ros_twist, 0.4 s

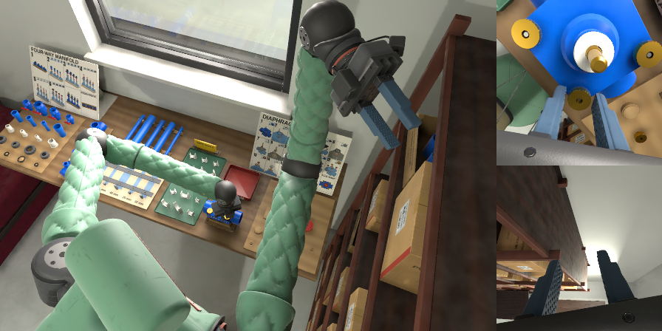R 423 -305 1091, -63 -76 -13, 4 -19 98, 40. L 581 98 115, 0 0 -100, 73 -69 0, 31. Base. Camera 46 -250 1482, 49 23 -84, 44 -90 1

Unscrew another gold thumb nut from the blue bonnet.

right_twist: {linear: {x: 0.000, y: 0.000, z: 0.000}, angular: {x: 0.00, y: 0.00, z: 0.00}}
right_gripper: {position: 0.040}
left_twist: {linear: {x: 0.000, y: 0.000, z: -0.001}, angular: {x: 0.00, y: 0.00, z: -2.13}}
left_gripper: {position: 0.031}
cmd_vel: {linear: {x: 0.000, y: 0.000}, angular: {z: 0.000}}
